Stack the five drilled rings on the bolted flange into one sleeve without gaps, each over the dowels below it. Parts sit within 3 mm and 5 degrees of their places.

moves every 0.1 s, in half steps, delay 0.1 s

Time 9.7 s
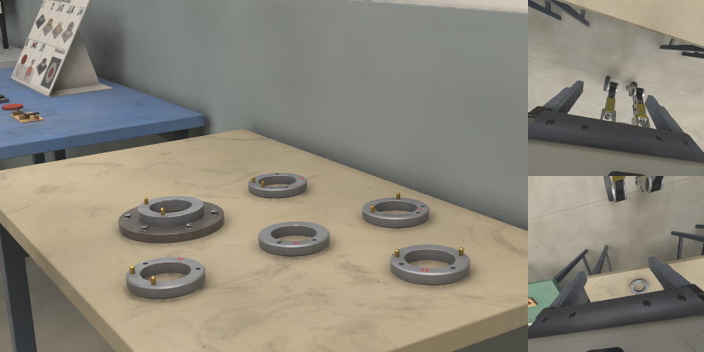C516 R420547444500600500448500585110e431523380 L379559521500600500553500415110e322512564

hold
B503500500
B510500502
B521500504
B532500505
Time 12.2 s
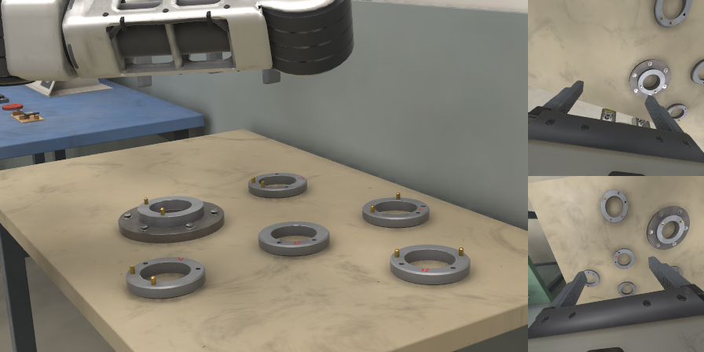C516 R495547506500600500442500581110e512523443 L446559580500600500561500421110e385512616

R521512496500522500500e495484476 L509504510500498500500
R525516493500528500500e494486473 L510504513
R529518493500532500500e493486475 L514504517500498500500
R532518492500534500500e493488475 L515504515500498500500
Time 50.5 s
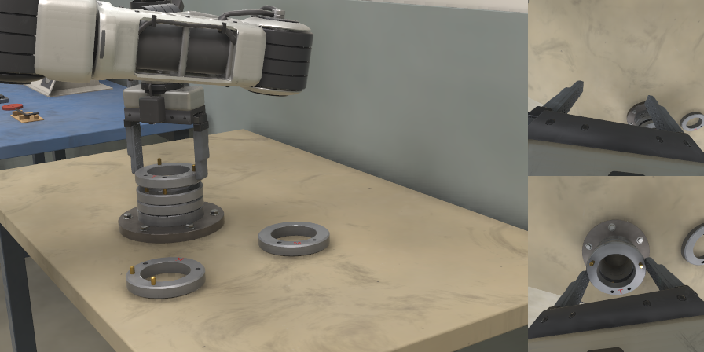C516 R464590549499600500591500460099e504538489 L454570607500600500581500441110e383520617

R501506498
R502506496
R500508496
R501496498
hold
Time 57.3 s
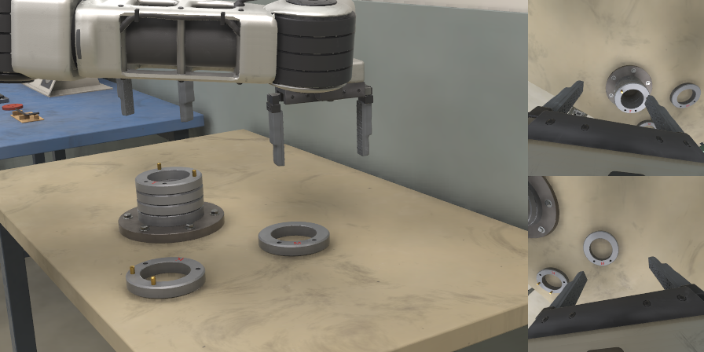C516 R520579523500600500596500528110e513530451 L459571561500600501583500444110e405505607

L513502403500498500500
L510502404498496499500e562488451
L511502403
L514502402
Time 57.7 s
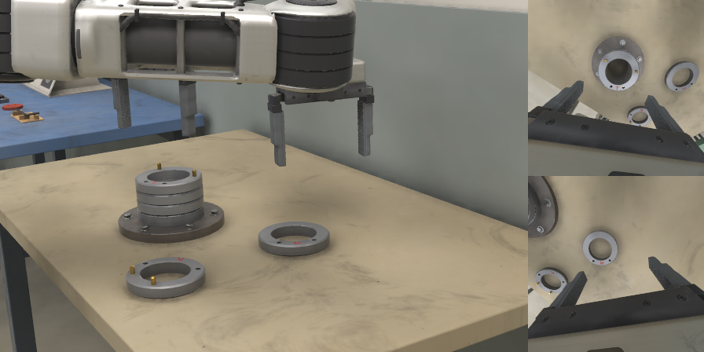C516 R520579523501600500596500528110e513530451 L462571540500600500584500446110e419502596

L512502401500498500500
L509500402500496500500
L509500402
L511502403498498499500
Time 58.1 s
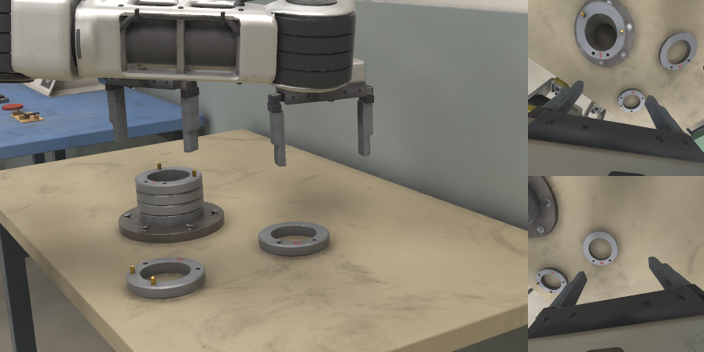C516 R520579523501600500596500528110e513530451 L464572518499600501585501448110e432502580

L512514405498498499500
L512530411
L511548429
L510558446e523528447
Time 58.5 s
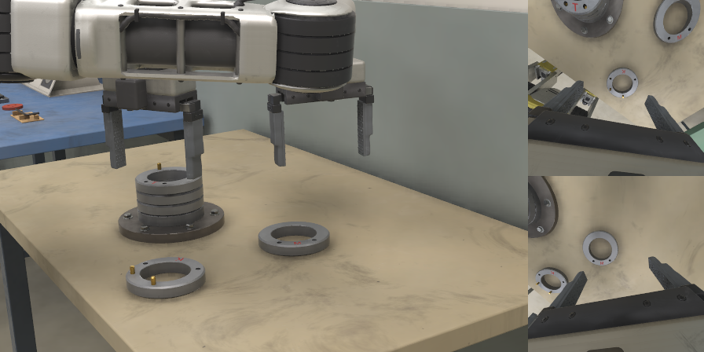C516 R520579523501600500596500528110e513530451 L466578499499600500586501449110e440506564

L508556462e515524459
L507546473e511522470
L504532485e508526486
L501518492e506528496
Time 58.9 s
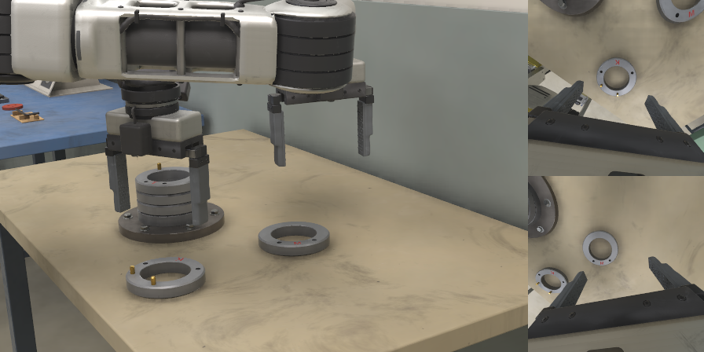C516 R520578523501600500596500528110e513530451 L468588492499600500586501449110e443512557

L502508496e503518499
Le501510503
L500500500
L499500502500498500500
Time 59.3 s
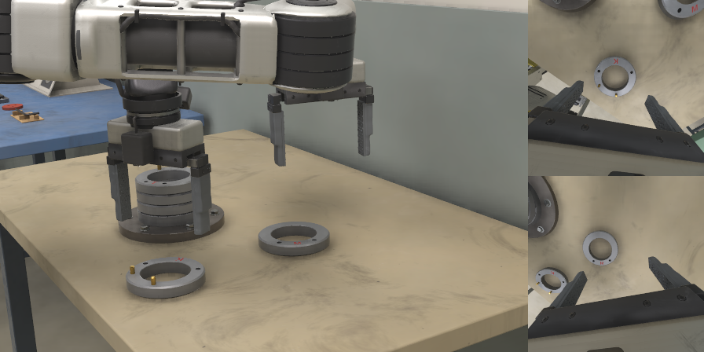C516 R520578523501600500596499528110e513530451 L468589492500600500586500449110e444515557

hold
L500500500
hold
L498508499
L499518502
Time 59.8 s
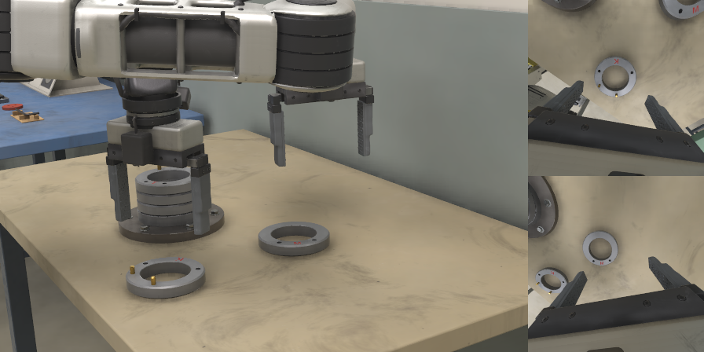C516 R520579523501600500596500528110e513530451 L468589492500600500586500449110e444515557

L499530502e502526501
L499540502e502542505
L497548501e502548505
L497550501e500542500
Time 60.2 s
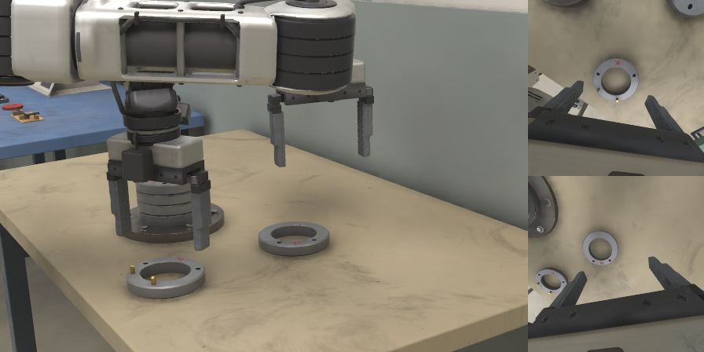C516 R520578523501600500596500528110e513530451 L467597492500600500586500449110e444523558

L497544501e499538502
L499536502e499532497
L502524501e499524497
L500514500e499510502
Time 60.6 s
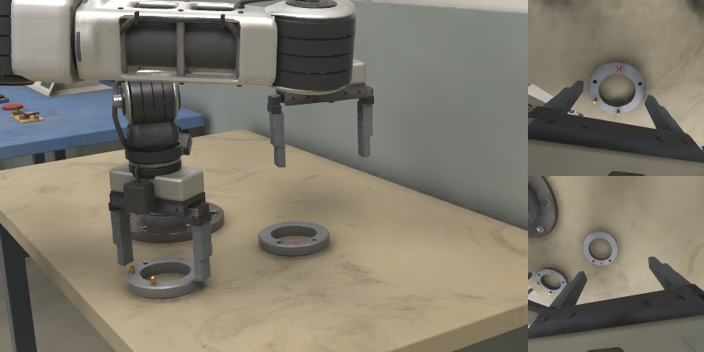C516 R520579523500600500596500528110e513530451 L467605493499600500586501449110e444529557

Le501508498
hold
hold
R500502500 L500502500
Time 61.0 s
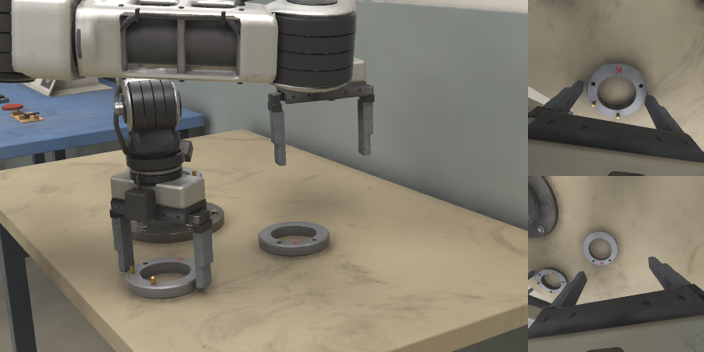C516 R520578523501600500596499528110e513530451 L467607493500600500586500449110e444530557

L500500500500500500460
L500500500501500498460
L500500500501500498460
L500500500500502500490
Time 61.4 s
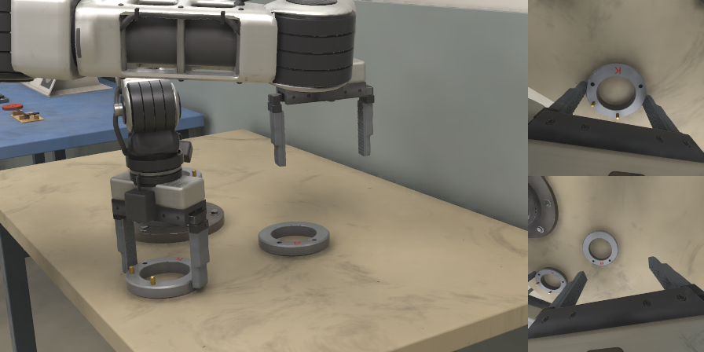C516 R520579523501600500596500528110e513530451 L467607493500600500586500449099e444530557

L500500500500500500490
L500500500498500499490
hold
hold
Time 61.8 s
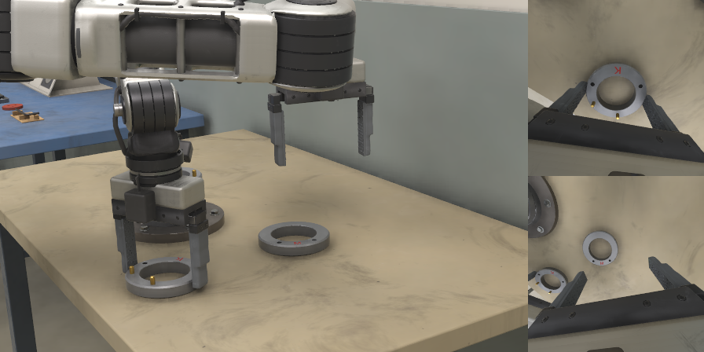C516 R520579523501600500596500528110e513530451 L467607493500600500586500449100e444530557

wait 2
L500488500
L500472500
L503450499
L500430500500502500500
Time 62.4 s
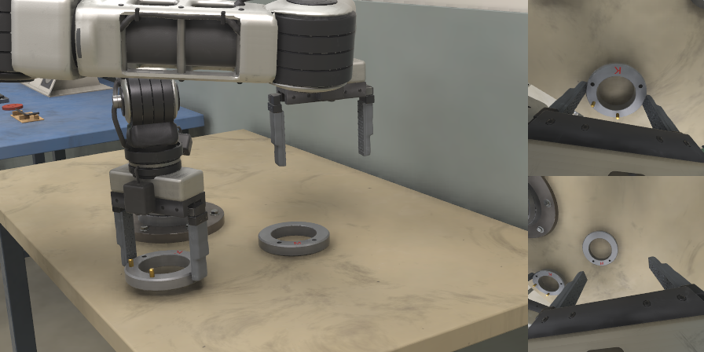C516 R520579523500600500596500528110e513530451 L467603493500600500586500449100e444529558

L497412501500504500500
L497404507502504501500
L499410528502506501500
L502424551500510500500
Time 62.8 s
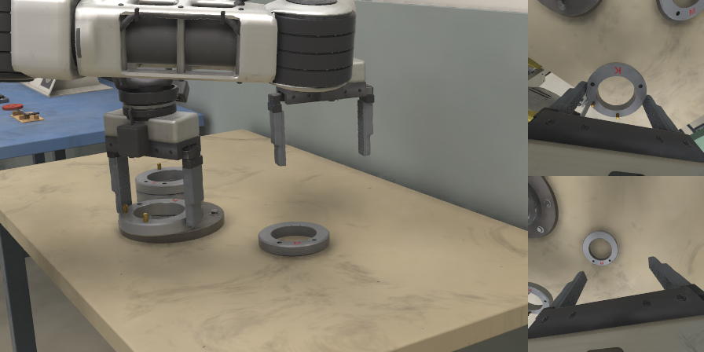C516 R520578523501600500596500528110e513530451 L467582495500600500584500446100e443518562

L501452574500514500500
L494478591500516500500
L491496598500516500500
L492502601500514500500
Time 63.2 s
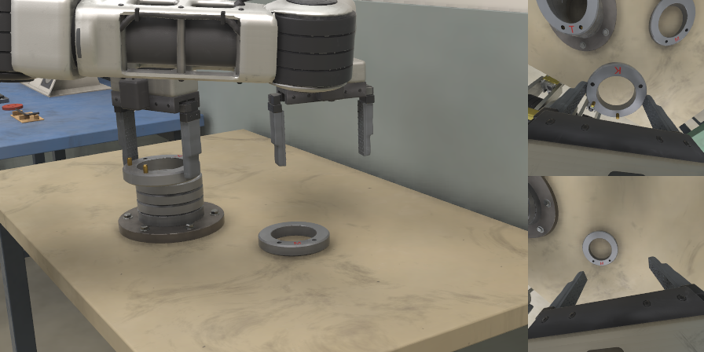C516 R520579523500600500596500528110e513530451 L466576511500600500578500437100e438515574

L492502599502514501500
L493500597502516501500
L494498591500514500500
L492498584500512500500
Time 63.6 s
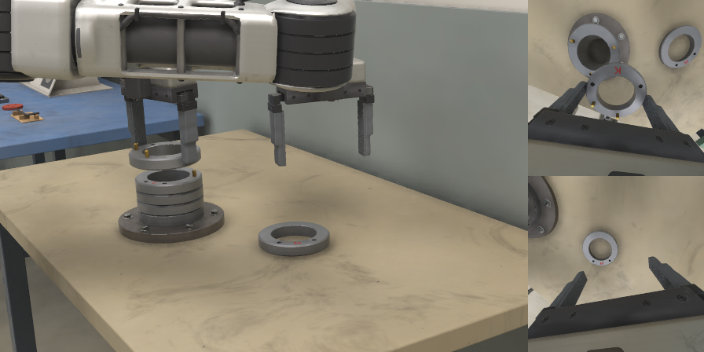C516 R520579523501600500596500528110e513530451 L465577535500600500569500428100e424516595

L495498567502510501500
L496500550502508501500
L498498534500506500500
L498496521500504500500
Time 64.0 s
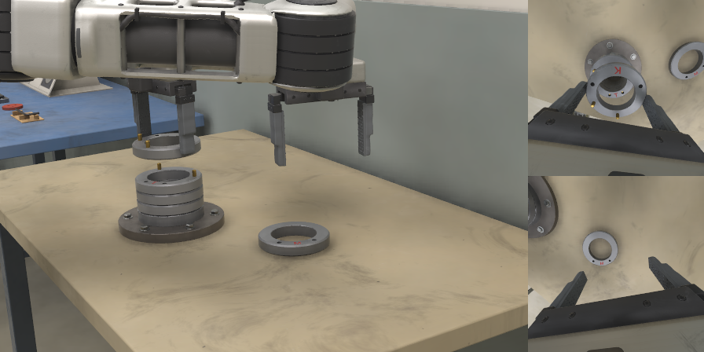C516 R520579523500600500596500528110e513530451 L464578546500600500565500424100e418516601

L501494509
hold
L501496498
hold
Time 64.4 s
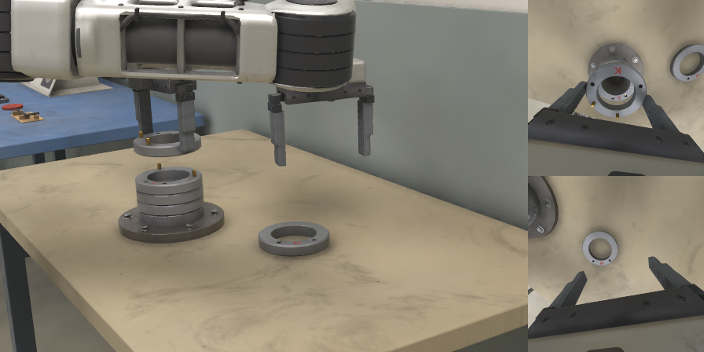C516 R520579523501600500596500528110e513530451 L464577548500600500564500423100e416516602

hold
L500502500
L500508500
L498514499
L498518499
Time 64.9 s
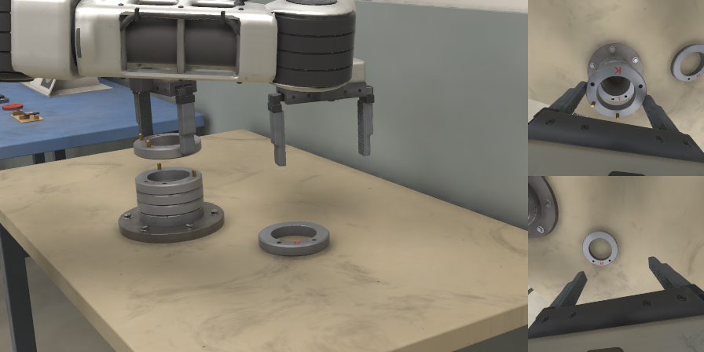C516 R520579523501600500596500528110e513530451 L464579548500600500564500423100e417518602

L498520499
L498516499
L499510497
L501504498500498500500
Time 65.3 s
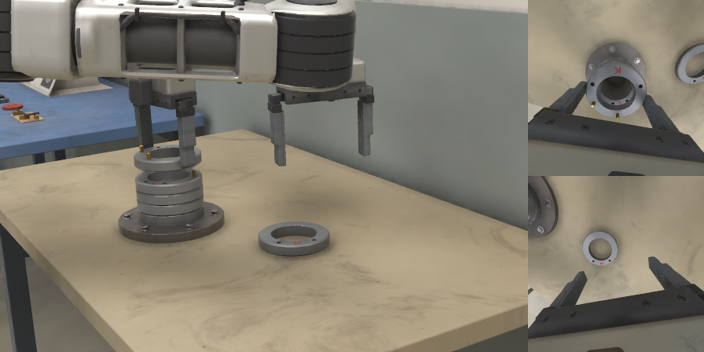C516 R520579523501600500596500528110e513530451 L464583548500600500564500423100e417520602

hold
hold
hold
L500498500
hold
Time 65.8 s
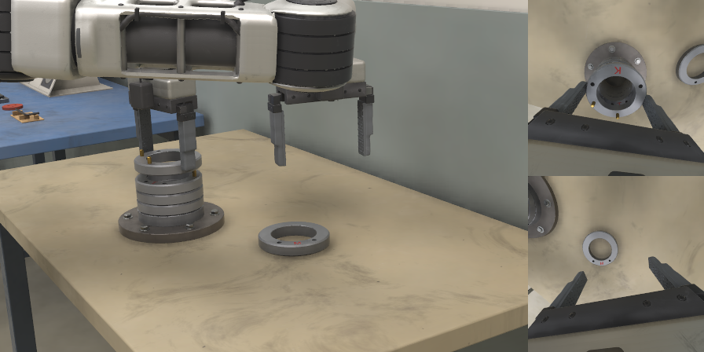C516 R520579523501600500596500528110e513530451 L464584548500600500565500424100e417520602

L497500501
hold
L500500500
L501500498
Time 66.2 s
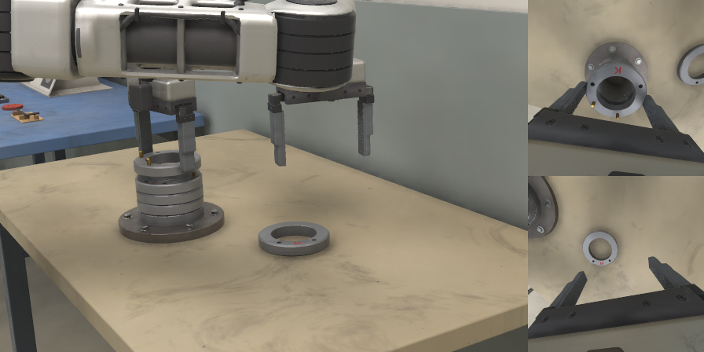C516 R520579523501600500596500528110e513530451 L463585548500600500565500424100e417520602

L501502498
L498502499
L500504500
L500504500
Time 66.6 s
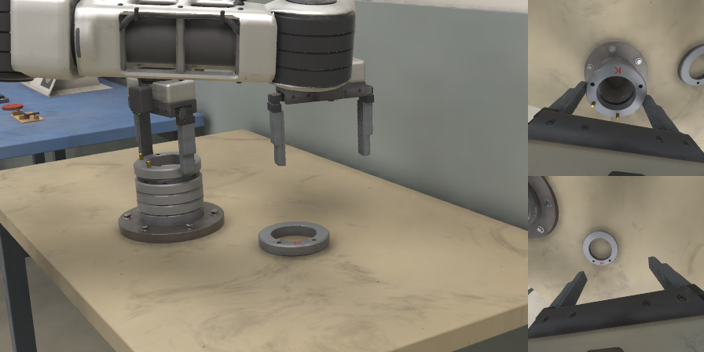C516 R520579523501600500596500528110e513530451 L463586548500600500565500424100e417521602

L500502500
L501502498
L501502498
L501502498
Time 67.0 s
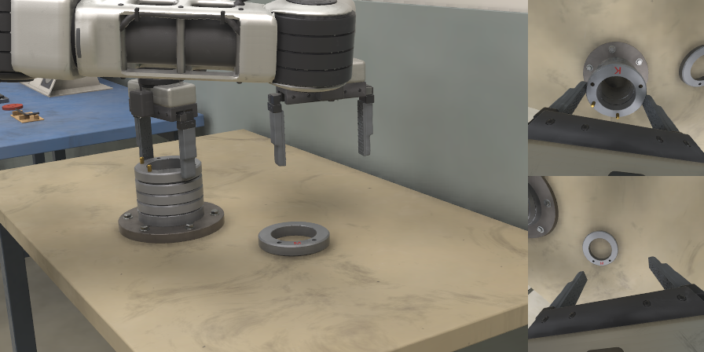C516 R520579523501600500596500528110e513530451 L463587548500600500565500424100e417522602

L501502498
L501504498
hold
L500496500
hold
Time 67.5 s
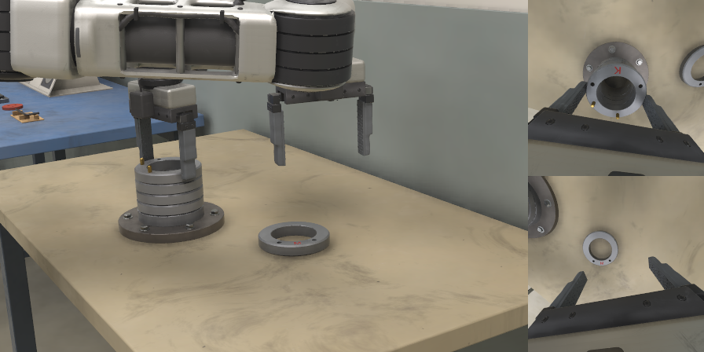C516 R520578523501600500596499528110e513530451 L464587548500600500565500424100e417522602

hold
hold
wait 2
L501500498500500500514
hold
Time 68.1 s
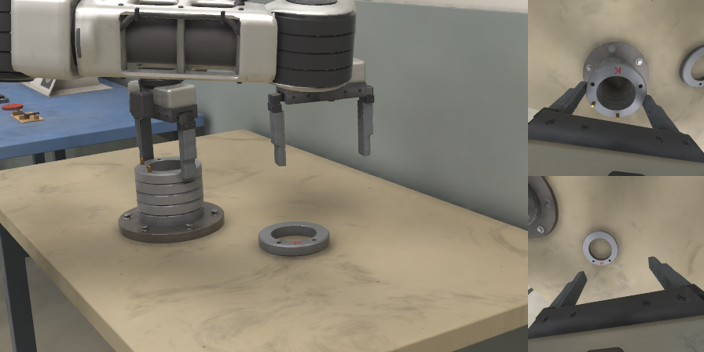C516 R520578523501600500596500528110e513530451 L464587548500600500565500424110e417522602

hold
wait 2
L500490500
L499476502
L499458502
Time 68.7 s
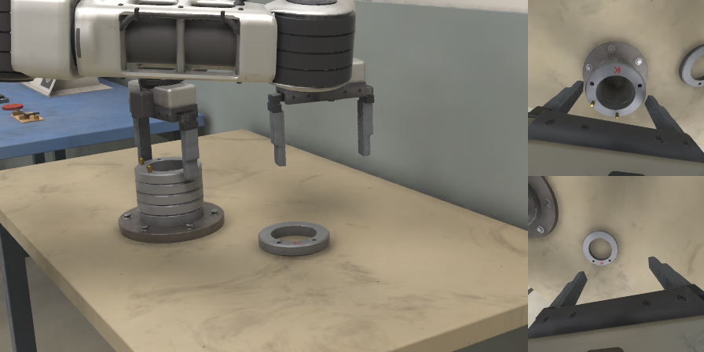C516 R520579523501600500596500528110e513530451 L464587548500600500565500424110e417522602

L498444506
L496434524500498500500
L495434548
L490452570500496500500
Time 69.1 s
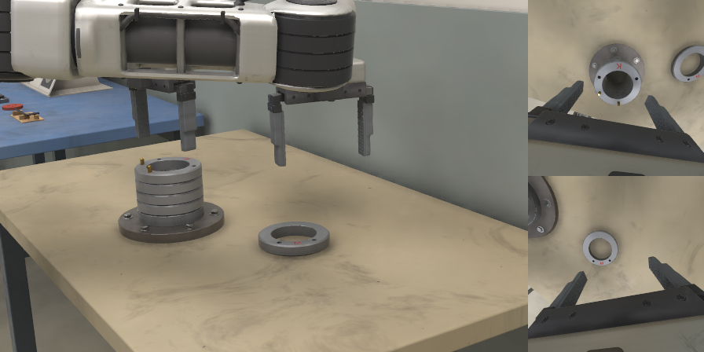C516 R520579523501600500596500528110e513530451 L463573552500600500565500424110e412514605

L489470582500496500500
L486480588500496500500
L486484590500496500500
L487486590500496500500
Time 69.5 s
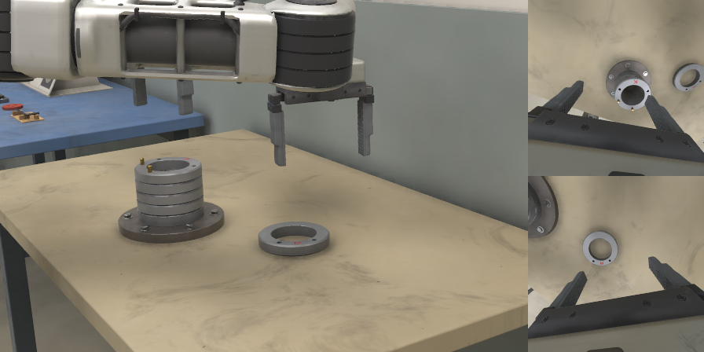C516 R520579523501600500596500528110e513530451 L460566570500600500567500426110e399513612

L490486589500494500500
L487486590502494501500e455494513
L486486590502496501500e459492511
L485486585500496500500
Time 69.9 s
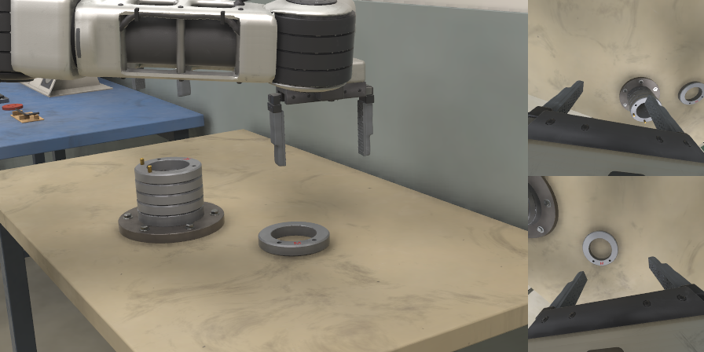C516 R520579523501600500596500528110e513530451 L458563590500600500570500429110e389513615

L489488578500496500500
L490492563
L494494550502498501500
L497494533
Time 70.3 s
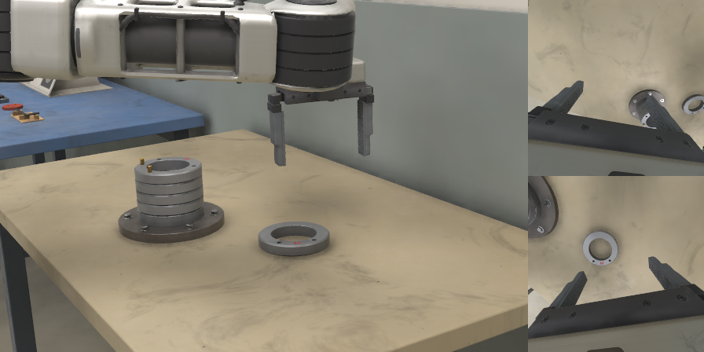C516 R520579523501600500596500528110e513530451 L456561604500600499571499430110e385513616

L498496519
L499498508
hold
L500500500500498500500
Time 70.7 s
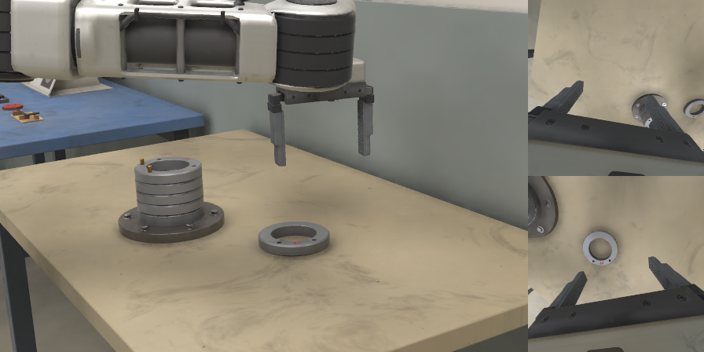C516 R520579523501600500596500528110e513530451 L455560609500600500572500430110e384513616

hold
hold
R497504501
R496512500
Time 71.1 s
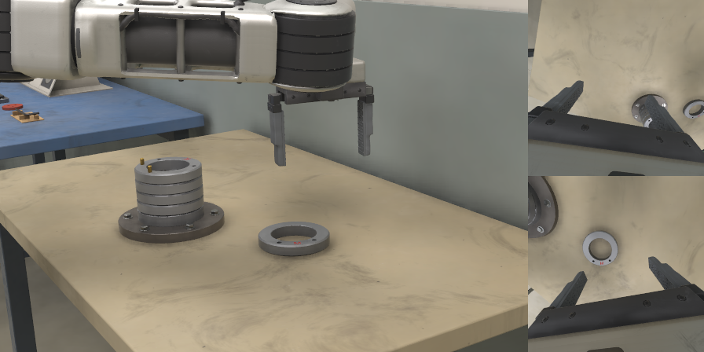C516 R520579523501600500596500528110e513530451 L455560609500600500573500431110e384513616

R489520500500498500500
R484528502
R480536502500498500500
R475542502
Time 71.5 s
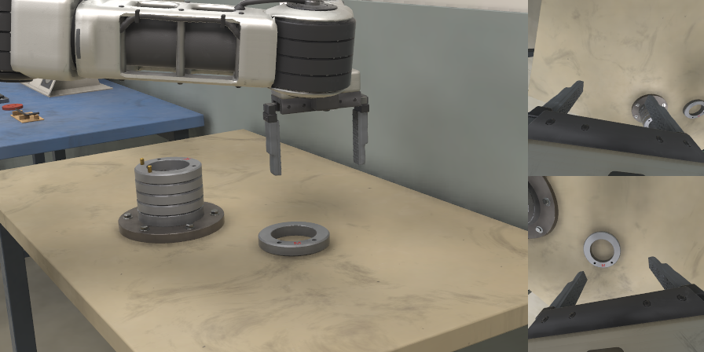C516 R517584523501600500596499529110e513533451 L455560609500600500572500431110e384513616

R476546501500498500500
R476546501502498501500
R478546501502498501500
R478546501500498500500
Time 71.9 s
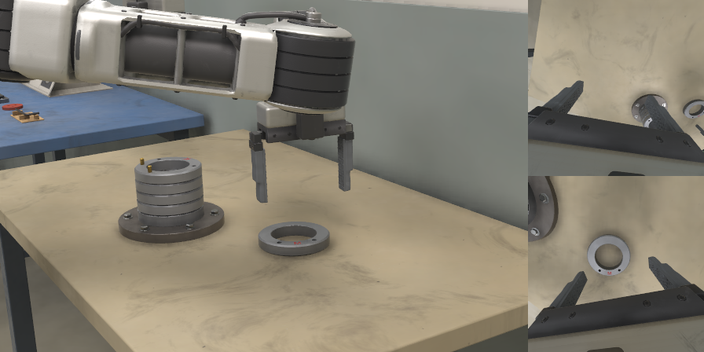C516 R512594523500600500595500530110e512537451 L455560609500600500572500431110e384513616

R484544502500498500500
R494540499
R496534498
R498526499
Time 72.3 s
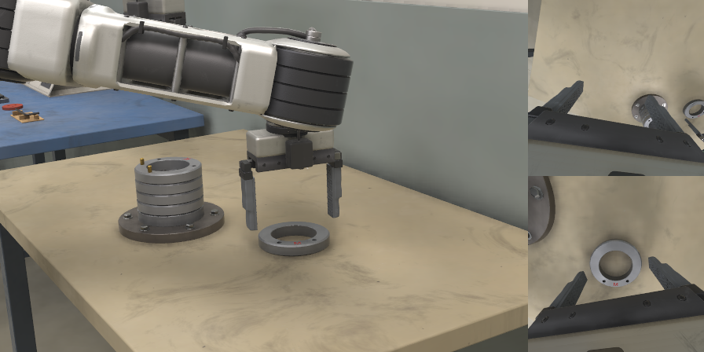C516 R509602524500600500595500531110e511540452 L455560609500600500572500431110e384513616

R500518500
R500512500
hold
hold
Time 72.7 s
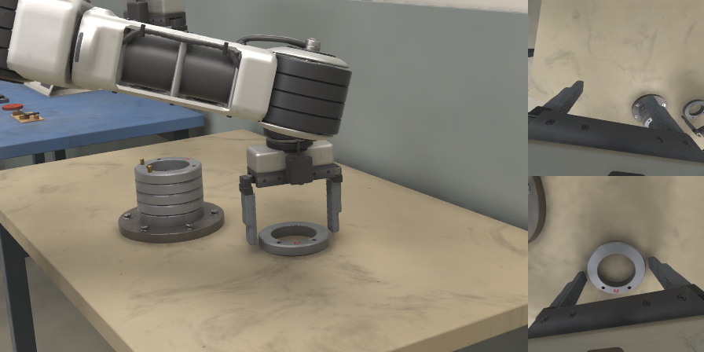C516 R509607523500600500595500531110e511542452 L455560609500600500572500431110e384513616

hold
R502502501
R502504501500500500460
R500504500499500502460
R500500500500500500460
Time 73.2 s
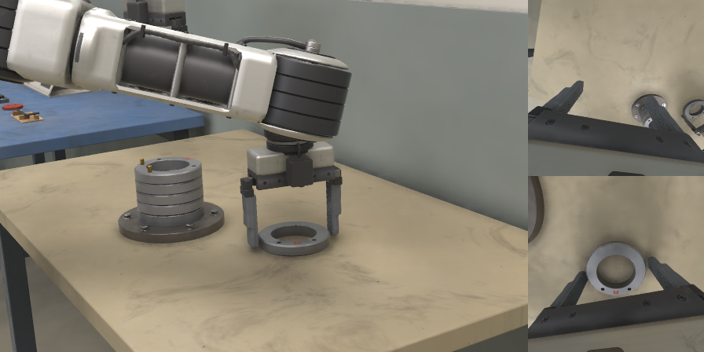C516 R509607524500600500595500531099e511543452 L455560609500600500572500431110e384513616

R501500498500500500490
R500500500500500500490
R500500500500500500490
hold
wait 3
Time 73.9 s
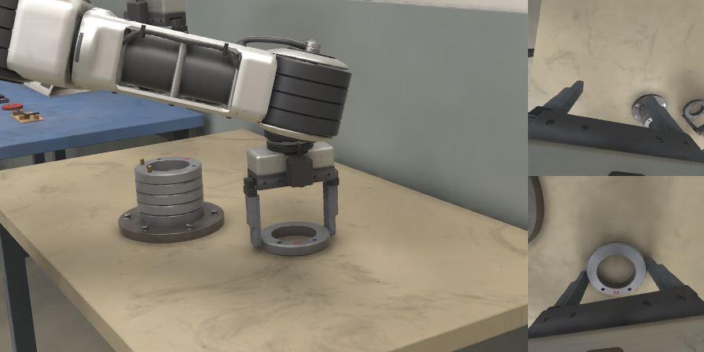C516 R509607524500600500595500532099e511543452 L455560609500600500572500431110e384513616

R500490500
R500476500500502500500
R503452503
R502434501500504500500
R502416501500506500500
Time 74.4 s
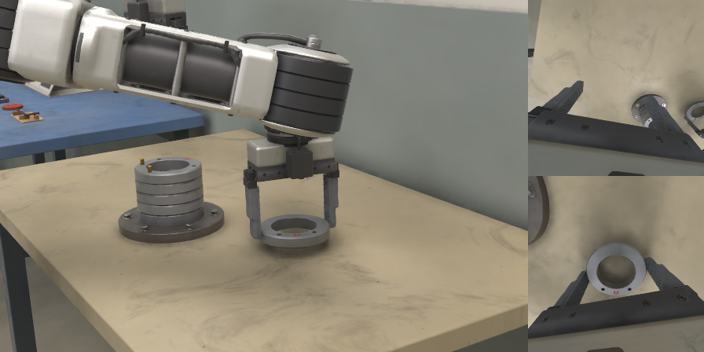C516 R509603524500600500595500531099e511541452 L455560609500600500572500431110e384513616

R500406500500506500500
R495402502500510500500
R489408506500514500500
R477428514500522500500
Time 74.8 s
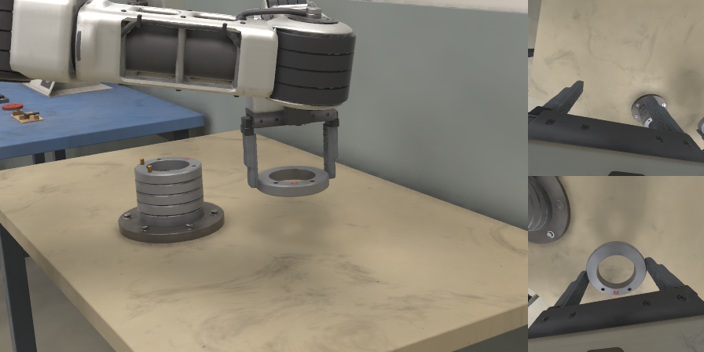C516 R509581524500600500597500524099e513532452 L455560609500600500572500431110e384513616

R464450519500528500500e502478525
R459470524500532500500e501484533
R462486523500532500500e500488530
R460494522500532500500e499500528
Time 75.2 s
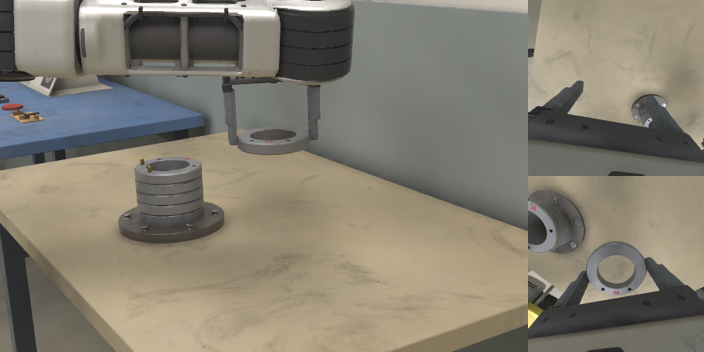C516 R501572528500600500600500502099e513528459 L455560609500600500573500431110e384513616

R458494521500532500500e498498530
R457498523500532500500
R457500525500532500500
R457500525500532500500
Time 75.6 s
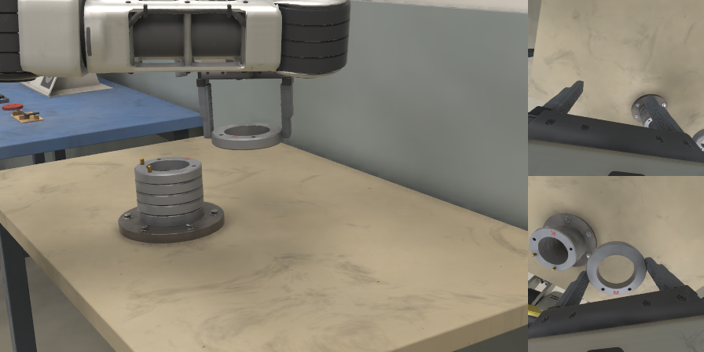C516 R492572533500600500597500477099e512528466 L455560609500600500572500431110e384513616

R457500525500532500500
R457500523500532500500
R456500521500532500500
R456498521500532500500
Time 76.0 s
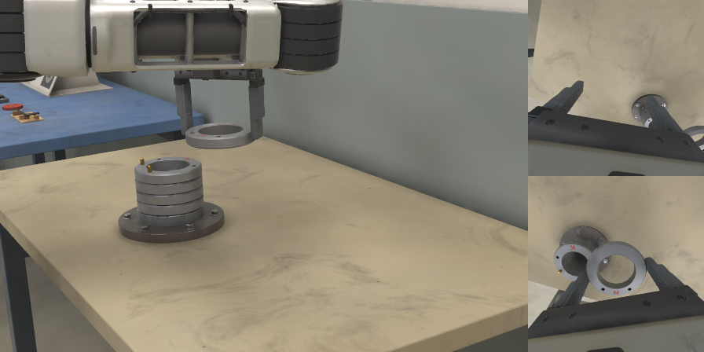C516 R483573539500600500589500454099e511529474 L455560609500600500572500431110e384513616

R457498523500532500500
R457498523500532500500
R457498523502532501500
R460498522502530501500
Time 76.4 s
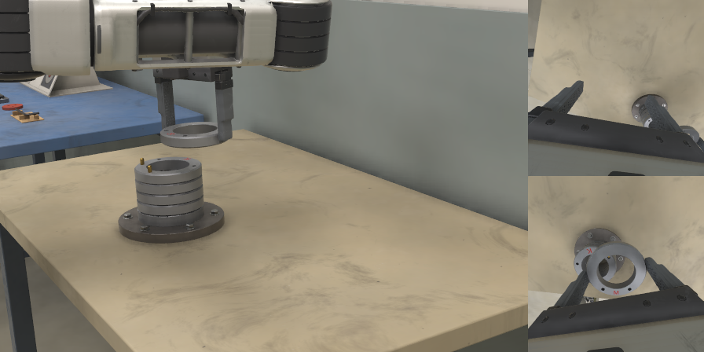C516 R473573544500600500575500434099e508529483 L455560609500600500572500431110e384513616

R465500520500526500500
R471498516500522500500
R477496514500518500500
R485496509500512500500
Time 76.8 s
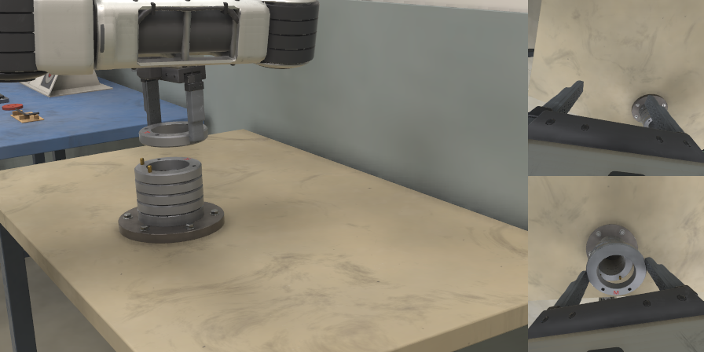C516 R466573548500600500561500421099e505529489 L455560609500600500572500431110e384513616

R491498505500506500500
hold
hold
hold
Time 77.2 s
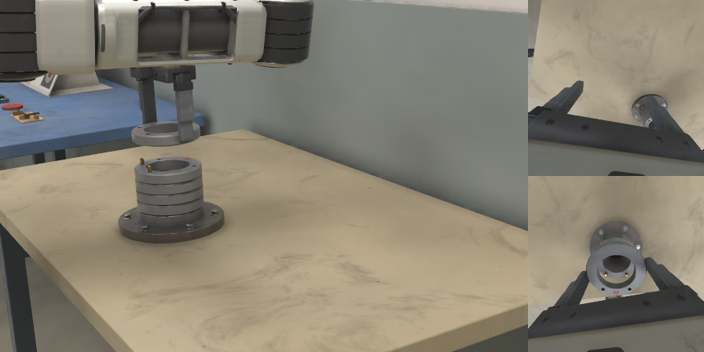C516 R465574549500600500557500418099e505529490 L455560609500600500572500431110e384513616

R500500500500502500500
R497506501
R497514501
R497518501499502502500
R498518499
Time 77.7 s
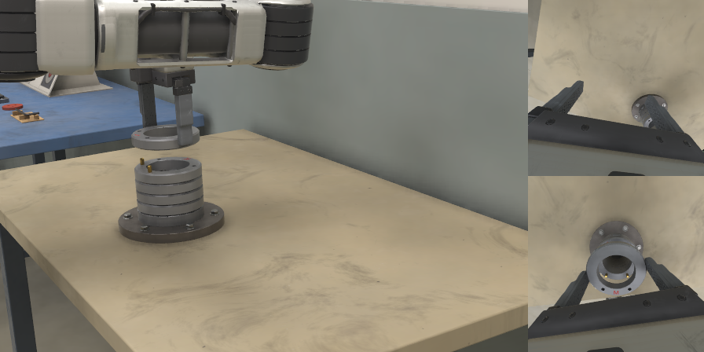C516 R464576549500600500556500417099e505531490 L455560609500600500572500431110e384513616

R498516499
R498510499
R500504500
R500500500
